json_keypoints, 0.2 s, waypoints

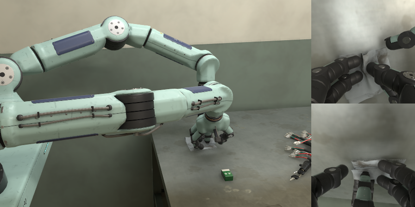R 749 241 33, 11 58 -81, -99 10 -6, 52, tips 0 -38 177, 15 36 178, -15 37 178. L 750 300 25, -2 -20 -98, -10 -97 20, 6, tips 0 17 176, 15 -12 177, -15 -11 177. Camera 424 -954 606, 10 94 -32, 99 -12 -3
{"right": {"points": [736.3, 171.2, 129.7, 785.1, 237.2, 35.0, 713.5, 244.3, 30.5], "thumb": [0.0, -38.3, 176.9], "index": [15.2, 35.7, 178.1], "middle": [-15.2, 36.7, 177.9]}, "left": {"points": [752.4, 323.8, 142.7, 748.8, 286.7, 27.9, 751.5, 312.3, 22.6], "thumb": [0.0, 17.1, 176.4], "index": [15.2, -12.4, 177.4], "middle": [-15.2, -11.1, 177.4]}}

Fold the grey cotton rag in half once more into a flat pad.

{"right": {"points": [736.2, 170.9, 126.4, 785.8, 236.6, 31.7, 713.2, 243.8, 26.9], "thumb": [0.0, -38.1, 176.8], "index": [15.2, 38.3, 178.9], "middle": [-15.2, 36.8, 177.8]}, "left": {"points": [751.7, 315.1, 142.9, 749.0, 288.4, 25.5, 751.3, 309.9, 22.5], "thumb": [0.0, 13.6, 174.9], "index": [15.2, -9.4, 176.9], "middle": [-15.2, -8.1, 176.9]}}
